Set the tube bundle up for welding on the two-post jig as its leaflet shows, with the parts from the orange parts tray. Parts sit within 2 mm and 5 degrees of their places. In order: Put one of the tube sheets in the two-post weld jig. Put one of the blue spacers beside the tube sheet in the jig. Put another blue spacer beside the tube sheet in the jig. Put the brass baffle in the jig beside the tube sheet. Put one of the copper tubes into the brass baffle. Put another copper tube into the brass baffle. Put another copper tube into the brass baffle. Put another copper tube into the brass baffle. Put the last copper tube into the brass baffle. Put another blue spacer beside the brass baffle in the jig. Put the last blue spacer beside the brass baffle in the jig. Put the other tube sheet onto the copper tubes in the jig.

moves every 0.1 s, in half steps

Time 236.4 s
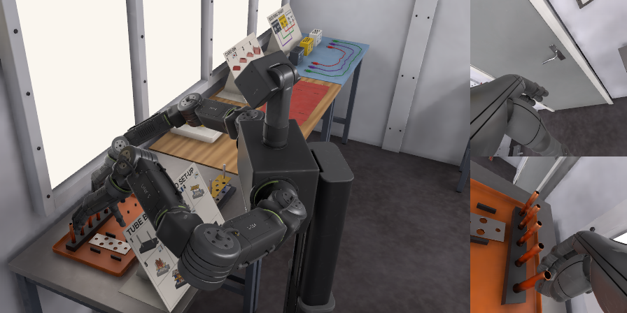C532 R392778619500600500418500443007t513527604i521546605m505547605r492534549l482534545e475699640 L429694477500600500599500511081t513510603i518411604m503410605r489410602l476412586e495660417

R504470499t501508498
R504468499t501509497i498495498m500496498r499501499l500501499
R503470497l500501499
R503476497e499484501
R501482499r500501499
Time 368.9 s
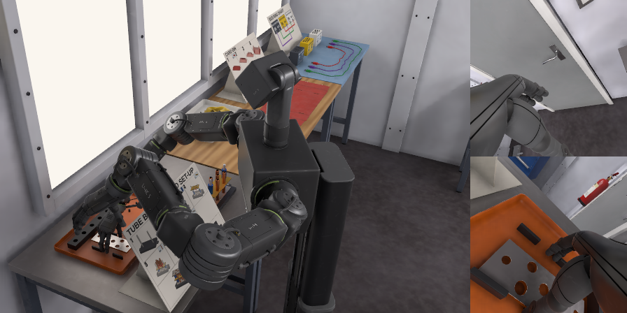C532 R406802579498600496459495409075t513494604i520581606m505582606r492534556l482533550e464710625 L429694477500600501599500511081t513510603i518411604m503410605r489410602l476412586e495660417

Rt499512501
Rt499512501
Rt499509502
Rt500502501i500497500m500496500
Rt500501501
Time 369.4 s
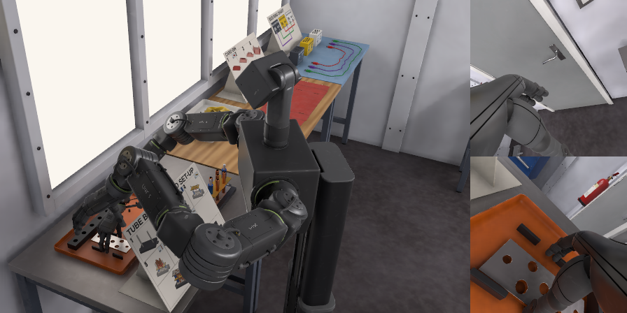C532 R406802579498600496459495409072t513495604i520580606m505580606r492534556l482533550e464710625 L429694477500600501599500511081t513510603i518411604m503410605r489410602l476412586e495660417

Rt500501500i500497500m500496500
Rt500501500i500497500m500496500
Rt500501500m500496499
Ri500497500m500495500
Ri500497500m501495500
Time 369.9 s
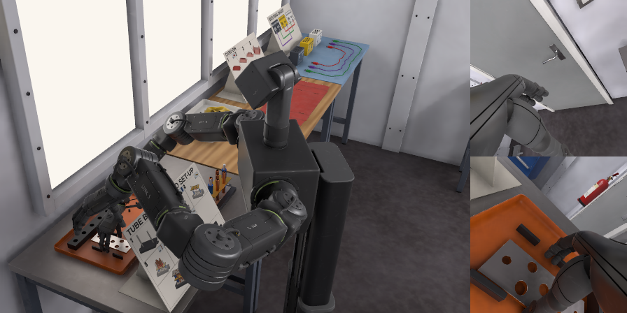C532 R405802579498600496459495409068t512493604i520575606m505573605r492534556l482533550e464710625 L429694476500600501599500511081t513510603i518411604m503410605r489410602l476412586e495660417

Rm501495500
Ri500497500m500495500
Ri500497500m500495500
Ri500497500m500495500
Ri500497500m500495500
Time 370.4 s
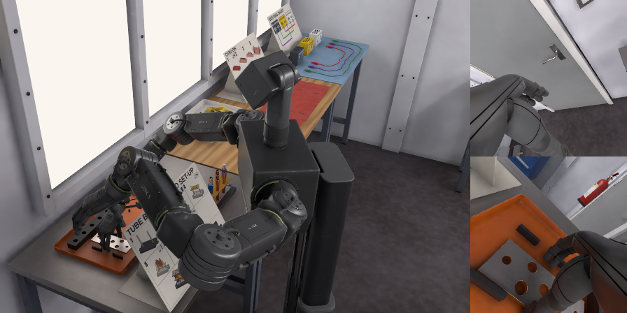C532 R405802579498600496459495409062t512494604i520571606m505566605r492534556l482533550e464710625 L429694476500600501599500511081t513510603i518411604m503410605r489410602l476412586e495660417

Ri500496500m500495500
Rm500495500
Ri500496500m500495500
Ri500495500m500495500
Ri500494500m500495500
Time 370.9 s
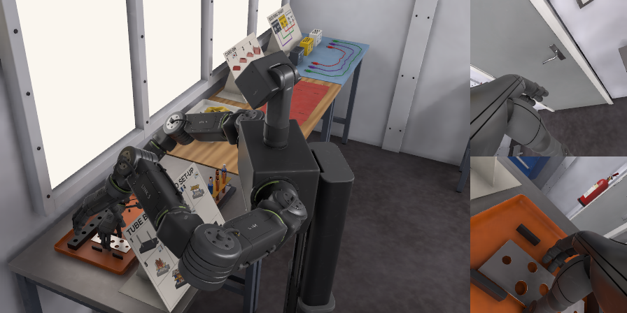C532 R405802579498600496459495409055t512494604i520565606m505558605r492534556l482533550e464710625 L429694476500600501599500511081t513510603i518411604m503410605r489410602l476412586e495660417

Ri500494500m500495500
Ri500494500m500499500
Ri500493500
Ri500493500
Ri500493499m500500499
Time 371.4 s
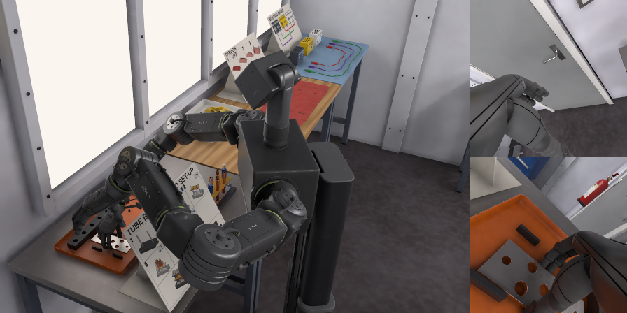C532 R405802579498600495459495409052t512493604i520557606m505558606r492534556l482533550e464710625 L429694476500600501599500511081t513510603i518411604m503410605r489410602l476412586e495660417

Rt500506501i500497499m500497499
Rt500512502i499496498m500495498r500500498l500500499
Rt501517502i499494498m500493498l500500498
Rt501516502r500500497
Rl501500498
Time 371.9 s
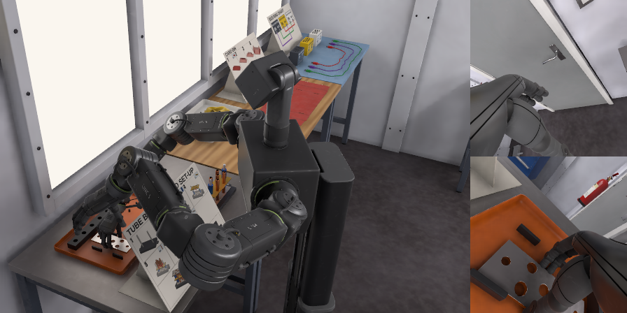C532 R406802579498600495459495409049t512494604i520556605m506556605r492534553l482533548e464710625 L429694477500600501599500511081t513510603i518411604m503410605r489410602l476412586e495660417

Rr500500498l501500498
Rr500500498
hold
Rr500500498l500500498
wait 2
R503504500501500499500r500500498l500501498
R501502499504500499500
R501502499507500496500
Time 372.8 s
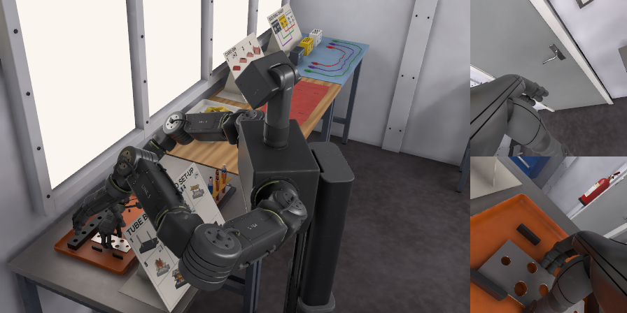C532 R405802579499600497459496409049t513494604i520556605m506556605r492534549l482534544e464709624 L429694477500600501599500511081t513510603i518411604m503410605r489410602l476412586e495660417

R503502497510500496500
R502502496511500495500r499501499l500501499
R502500496514500495500
R502502496514500495500
R501502499514500495500
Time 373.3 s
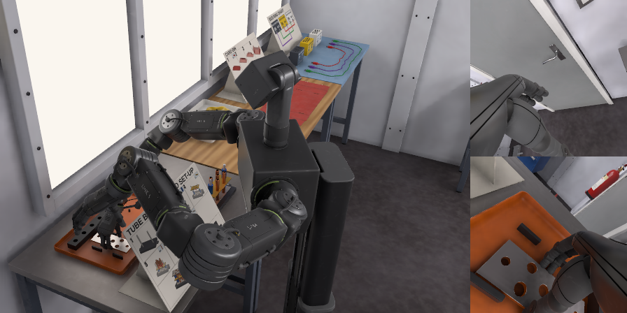C532 R405802579501600503459504409049t513494604i520555605m506556605r491534547l482535543e461706622 L429694477500600500599500511081t513510603i518411604m503410605r489410602l476412586e495660417

R501502499t501515502i499495499r500501500
hold
hold
hold
R501502499507500496500
R500502497513500493500
